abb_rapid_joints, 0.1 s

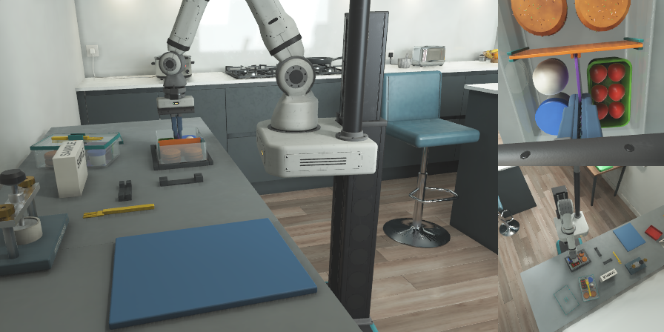R joints 7 21 134 0 24 -107, 425 -43 58, 0 0 -100, 98 18 0, 2. Torso joints 552. Base. Camera 291 1267 383, -7 -95 -32, -100 7 -2
MoveAbsJ [6.7,21.2,134.3,0.2,24.5,-107.0], vmax, fine, tool0;
g_MoveTo 1.9;
Set_torso [552.4];
Set_base [0.0,0.0,0.0];

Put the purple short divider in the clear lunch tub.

MoveAbsJ [6.6,21.4,134.3,0.2,24.3,-106.8], vmax, fine, tool0;
g_MoveTo 2.9;
Set_base [0.1,0.0,0.0];
